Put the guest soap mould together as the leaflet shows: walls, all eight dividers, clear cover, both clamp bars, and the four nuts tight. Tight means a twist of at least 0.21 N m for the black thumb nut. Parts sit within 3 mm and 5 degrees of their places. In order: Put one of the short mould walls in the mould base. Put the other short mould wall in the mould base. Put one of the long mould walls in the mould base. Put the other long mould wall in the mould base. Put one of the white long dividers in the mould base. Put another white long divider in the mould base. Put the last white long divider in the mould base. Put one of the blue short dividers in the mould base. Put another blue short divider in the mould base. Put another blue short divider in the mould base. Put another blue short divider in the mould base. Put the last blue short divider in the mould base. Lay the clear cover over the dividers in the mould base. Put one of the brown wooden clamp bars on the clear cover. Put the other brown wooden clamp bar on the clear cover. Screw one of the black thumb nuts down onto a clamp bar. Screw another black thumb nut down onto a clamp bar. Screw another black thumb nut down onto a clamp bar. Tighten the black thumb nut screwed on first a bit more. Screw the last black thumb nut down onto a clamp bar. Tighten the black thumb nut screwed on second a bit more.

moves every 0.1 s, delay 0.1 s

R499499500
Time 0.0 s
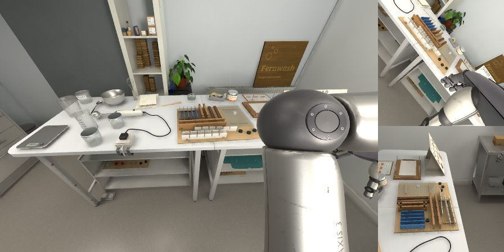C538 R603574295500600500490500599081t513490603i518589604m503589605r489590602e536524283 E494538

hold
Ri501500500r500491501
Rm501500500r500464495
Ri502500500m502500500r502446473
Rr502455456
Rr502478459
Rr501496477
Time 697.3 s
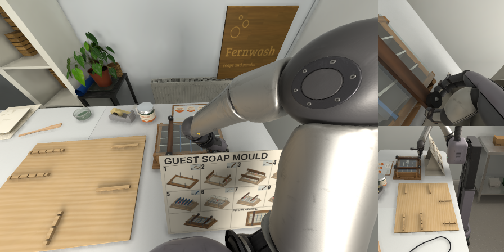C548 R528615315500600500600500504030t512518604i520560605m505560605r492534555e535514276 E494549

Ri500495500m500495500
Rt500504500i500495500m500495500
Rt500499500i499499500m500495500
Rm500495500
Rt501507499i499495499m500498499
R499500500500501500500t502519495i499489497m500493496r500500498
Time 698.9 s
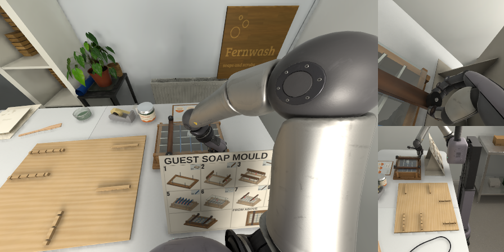C548 R528615315500600500593500464018t510522604i521553605m506553605r492534549e535517281 E494549

R499499500500539500500e530518521
R500499501500540500500e539521521
R500499501500540500500t508529488r500501499e544523519
R501499501500540500500e546525516
R501499501500540500500e542523510
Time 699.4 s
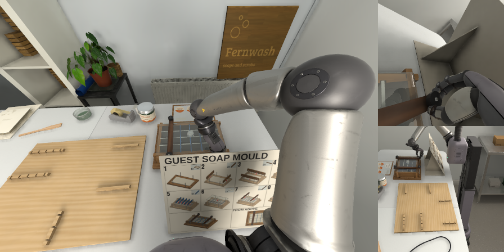C548 R528615315500600500558500418018t510523604i522553605m507553605r492536548e547524289 E494549

R501499500500540500500e542523506
R501499500500540500500t510530488i495484494e542524503
R501499500500539500500e544525500
R501499500500540500500e542524496
R502499500500538500500e537520492
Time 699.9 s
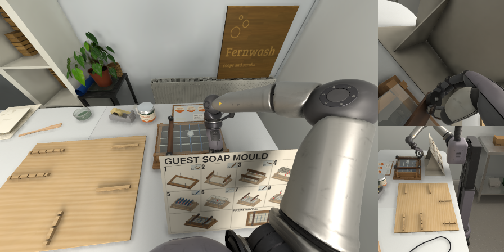C548 R528615315499600500504500400018t512523604i519554605m506553605r492536547e565534292 E494549

R502499500500527500500
R502499499500514500500
hold
hold
hold
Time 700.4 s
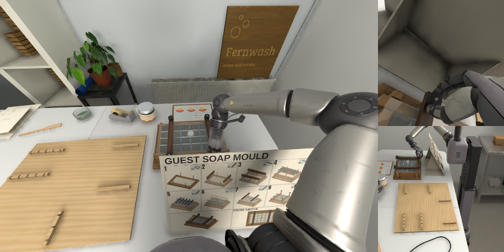C548 R528615315499600500474500403019t513523604i519554606m506553605r492536547e575539290 E494549

R500499499
hold
hold
hold
R502499499t503519494i500489497m499492497
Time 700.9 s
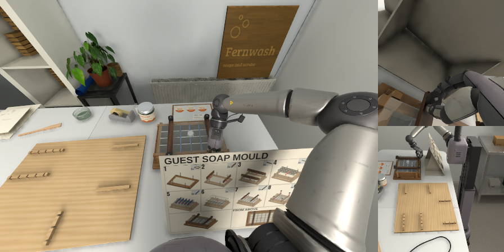C548 R527615315499600500474500403019t514522604i519554606m506552605r492536547e574539290 E494549

Rt500503499i500498499m500499499e505505500
R503499499500494500500t500499500i500501500m500501500e504508502
R502499499500487500500t500497500i499502500m501503500
R502499499500476500500t501497500i499503500m501503500
R501499499500467499500t500495500i499506500m500507500r500499501
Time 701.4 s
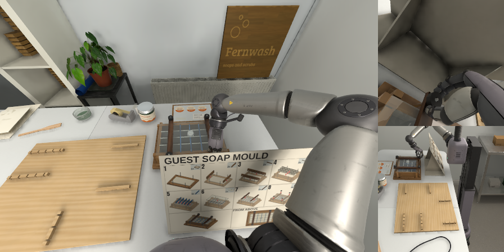C548 R528614315499600500482499402024t513520605i519557606m506556606r492536547e575540290 E494549

R500500499500457499500t500494500i500508500m500509500r500499504
R499500500500450500500t499496500i501505500m499508500
R498499500500445500500m499504500r500499505
R498499499500443500500m499500500r500499504e480490504
R498499499501443500500r500499504
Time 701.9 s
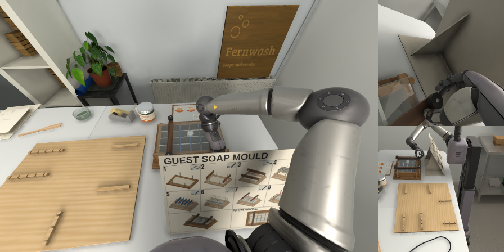C548 R528614316500600499548500412037t513515604i519564606m505565606r492535552e567539294 E494549

R499499499501443500500
R499499499500443500500t500501500
R499499499500444499500
R499499499500452499500
R499499499500463500500
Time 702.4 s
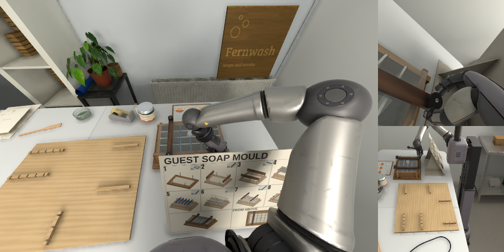C548 R528615316500600500595500470037t513515604i519564606m505564606r492534555e563535294 E494549

R499499499500478500500
hold
hold
hold
hold
hold
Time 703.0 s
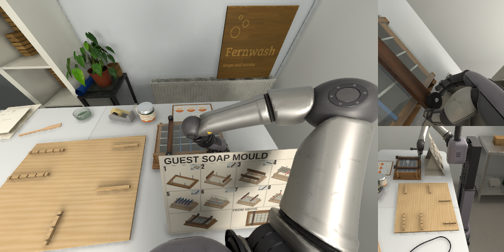C548 R528614316500600500600500504036t513515604i519564606m505564606r492534555e564534292 E494549

Rt500505500i501494500m500494500
hold
Ri500493500m500494500
Rt499504500i500493500m500494500
Rt499504500i500493500m500494500
Rt500504500i500497500m500494500
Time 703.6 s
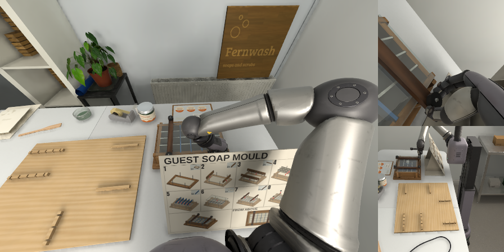C548 R528614316500600500600500504024t513520605i520556606m505556606r492534555e564534292 E494549

Rt500506498i499495498m500497498
Rt502518495i498490497m500492496r500500498
Rt503528489i497485494m500487493
Rt503530488i497484494m499486493r500500497
R499499499500502500500t503530487i497483493m499485493
R499499499500506500500t503530488i498483494r500500498
R499499499500513500500r500500498
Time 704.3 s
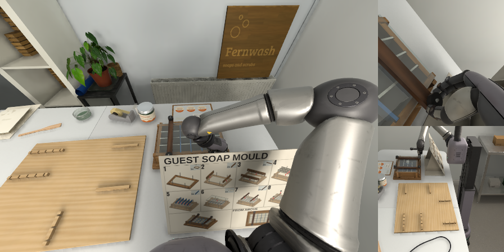C548 R528615316500600500600500503019t513522604i519554605m504554605r492534552e564534292 E494549

R499499499500519500500r500500498
R499499499500526500500
R499499499500532500500t505523492i497488496m500489496r500500498
R499499499500537500500t506521493r500500498
R499499499500539500500
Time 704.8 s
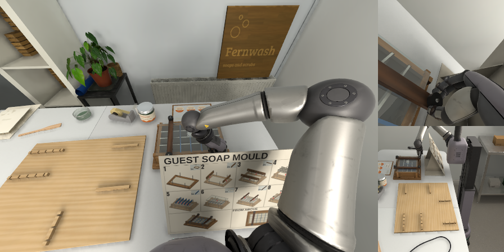C548 R528615316500600500597500474019t510522604i521553606m505554605r492534550e562535293 E494549

R499499499500539500500r500501498
R499499499500539500500
R499499499500539500500
R499499499500540500500t506523492i497487495m500488495r499501499
R499499499500539500500t507526490i497486495m500487494
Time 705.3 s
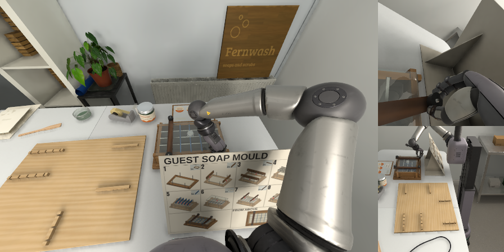C548 R528614316500600499567500426019t511522604i521553606m505555605r492535547e563537295 E494549

R499499499500539500500t508529488i497484494m500485493
R498499499500539500500t509530488m500484493r500501500
R498499499500540500500i497483494
R498499500500535500500t511530487
R499499500500527500500
